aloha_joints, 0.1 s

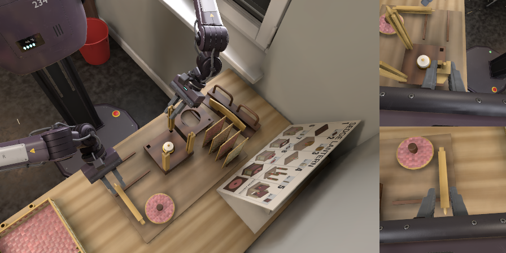R joints 51 36 -78 109 -51 -67 -52, 506 -65 79, 65 0 -76, 2 -100 1, 25. L joints 81 75 -94 107 -53 31 -142, 439 207 171, -1 -70 -71, -100 0 1, 17. Torso joints 744. Base. Camera 786 -75 943, -31 34 -89, 64 76 7
[1.421, 1.302, -1.644, 1.866, -0.932, 0.547, -2.485, 0.16, 0.891, 0.620, -1.365, 1.899, -0.888, -1.178, -0.911, 0.23, 0.744, 0.000, 0.000, 0.000]

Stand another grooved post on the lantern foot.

[1.415, 1.301, -1.647, 1.863, -0.928, 0.546, -2.490, 0.00, 0.891, 0.620, -1.365, 1.899, -0.888, -1.178, -0.911, 0.23, 0.744, 0.000, 0.000, 0.000]
